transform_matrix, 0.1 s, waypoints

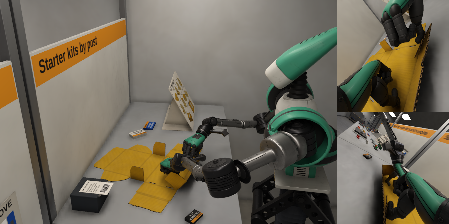R 426 -33 58, 16 38 -91, 35 84 42, 8, tips 15 16 107, 20 35 72, 6 44 74, -10 40 66, -21 39 60. L 498 35 4, 13 -15 -98, -61 77 -20, 6, tips 15 -18 106, 20 -35 72, 6 -43 74, -10 -40 66, -21 -39 60. Base. Camera 190 1163 809, 26 -89 -38, -96 -28 0
right matrix: -0.924 0.347 0.162 0.426 0.382 0.841 0.383 -0.033 -0.003 0.416 -0.910 0.058; gripper: 0.008; thumb: 0.015 0.016 0.107; index: 0.020 0.035 0.072; middle: 0.006 0.044 0.074; ring: -0.010 0.040 0.066; little: -0.021 0.039 0.060
left matrix: -0.783 -0.609 0.126 0.498 -0.622 0.769 -0.150 0.035 -0.006 -0.195 -0.981 0.004; gripper: 0.006; thumb: 0.015 -0.018 0.106; index: 0.020 -0.035 0.072; middle: 0.006 -0.043 0.074; ring: -0.010 -0.040 0.066; little: -0.021 -0.039 0.060
base: 0.000 0.000 0.000

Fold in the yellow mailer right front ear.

right matrix: -0.924 0.348 0.159 0.427 0.383 0.840 0.385 -0.033 0.000 0.416 -0.909 0.057; thumb: 0.016 0.016 0.107; little: -0.021 0.038 0.059
left matrix: -0.783 -0.609 0.125 0.498 -0.622 0.767 -0.158 0.036 0.001 -0.202 -0.979 -0.006; gripper: 0.008; thumb: 0.016 -0.016 0.108; index: 0.020 -0.035 0.073; middle: 0.006 -0.043 0.073
base: 0.000 0.000 -0.001
